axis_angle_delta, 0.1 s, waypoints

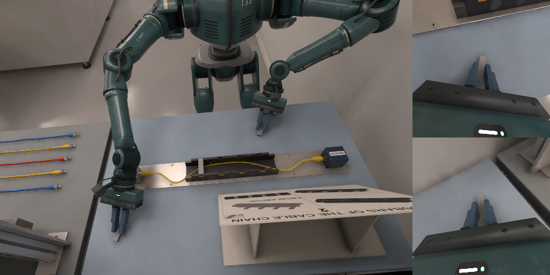R 761 -388 16, 77 -22 -60, -28 -96 -1, 15. L 438 91 16, 50 -27 -83, -47 -88 0, 15. Base. Camera 925 -85 673, -58 -4 -82, 5 100 -8

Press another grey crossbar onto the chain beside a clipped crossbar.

right position: 0.0 0.0 0.0; rotation: -0.47 0.86 -0.20 0.1; gripper: 0.0
left position: 0.0 0.0 -0.1; rotation: -0.54 0.81 0.23 0.1; gripper: 0.0
base: 0.0 0.0 0.0
